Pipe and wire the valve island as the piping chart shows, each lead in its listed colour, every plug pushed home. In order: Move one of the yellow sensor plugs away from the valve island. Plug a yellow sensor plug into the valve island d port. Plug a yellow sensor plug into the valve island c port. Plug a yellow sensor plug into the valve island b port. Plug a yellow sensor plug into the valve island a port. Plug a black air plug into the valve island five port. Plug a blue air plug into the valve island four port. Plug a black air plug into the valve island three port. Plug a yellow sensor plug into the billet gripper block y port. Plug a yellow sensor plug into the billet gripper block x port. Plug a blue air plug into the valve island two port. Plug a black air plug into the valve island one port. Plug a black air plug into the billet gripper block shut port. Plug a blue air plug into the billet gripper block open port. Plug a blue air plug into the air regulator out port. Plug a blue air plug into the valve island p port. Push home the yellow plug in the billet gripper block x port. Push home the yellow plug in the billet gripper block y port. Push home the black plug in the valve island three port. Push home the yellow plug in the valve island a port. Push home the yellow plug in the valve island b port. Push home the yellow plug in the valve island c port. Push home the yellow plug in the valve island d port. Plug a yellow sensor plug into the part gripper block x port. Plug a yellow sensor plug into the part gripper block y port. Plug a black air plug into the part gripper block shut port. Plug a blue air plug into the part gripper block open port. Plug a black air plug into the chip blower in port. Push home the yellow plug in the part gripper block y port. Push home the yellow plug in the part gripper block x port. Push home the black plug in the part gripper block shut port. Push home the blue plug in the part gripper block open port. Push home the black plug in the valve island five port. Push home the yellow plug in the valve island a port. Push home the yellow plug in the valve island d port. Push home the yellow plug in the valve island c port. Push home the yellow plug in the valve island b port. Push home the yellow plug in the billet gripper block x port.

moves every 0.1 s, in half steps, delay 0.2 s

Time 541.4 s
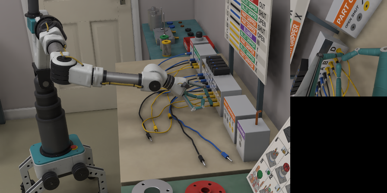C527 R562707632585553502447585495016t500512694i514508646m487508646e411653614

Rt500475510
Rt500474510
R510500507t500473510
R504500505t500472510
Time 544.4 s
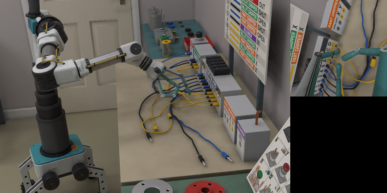C527 R535696634575563479440578518008t500500700i514508646m487508646e394656611

R452492521503540517500
R452492521504540515500
R451492520504540515500
R449492519506538513500
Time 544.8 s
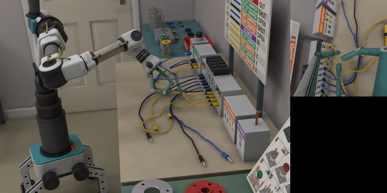C527 R526696636562570464439572534008t500500700i514508646m487508646e401654612

R447494518508538513500
R444494518509538511500
R443494520512540511500
R443496520513540509500
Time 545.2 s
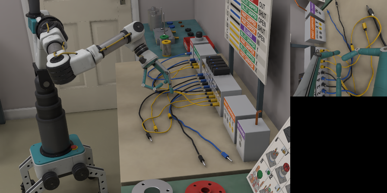C527 R516696638547576455444565551008t500500700i514508646m487508646e409651613

R443496520513540509500
R443494517513538509500
R442494519513538509500
R441494516513538509500
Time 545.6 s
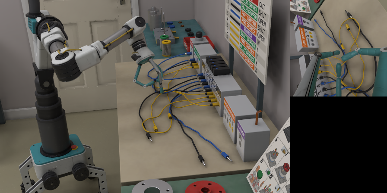C527 R506696640532581452455558568008t500500700i514508646m487508646e414649615

R443494517513538509500
R448494516512536508500
R452496514510532507500
R456496512508528506500
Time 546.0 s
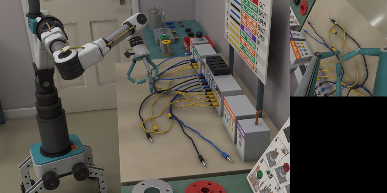C527 R494696643517587453469550581008t500500700i514508646m487508646e417648616

R458496513508526506500
R462496513509524504500
R468496512508520506500
R477496509505516503500e493472500
